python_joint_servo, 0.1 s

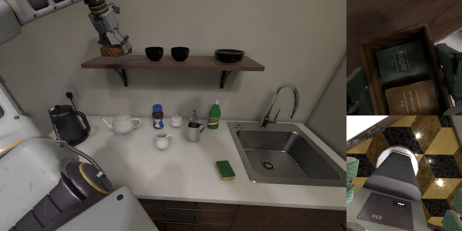R joints 146 17 -88 77 -38 115 -106, 352 8 676, 0 0 -100, 0 -100 0, 112. L joints 26 128 -21 74 118 -83 5, 385 788 550, 36 21 -91, 53 -85 1, 84. Torso joints 462. Camera 83 71 659, 56 63 -54, 75 -66 0
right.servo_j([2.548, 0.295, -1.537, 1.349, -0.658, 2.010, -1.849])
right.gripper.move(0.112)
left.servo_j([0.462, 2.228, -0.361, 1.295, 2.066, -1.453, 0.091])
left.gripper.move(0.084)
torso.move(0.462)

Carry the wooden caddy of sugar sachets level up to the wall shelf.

right.servo_j([2.547, 0.296, -1.537, 1.349, -0.657, 2.010, -1.849])
left.servo_j([0.351, 2.201, -0.300, 1.183, 2.050, -1.444, 0.090])
left.gripper.move(0.075)
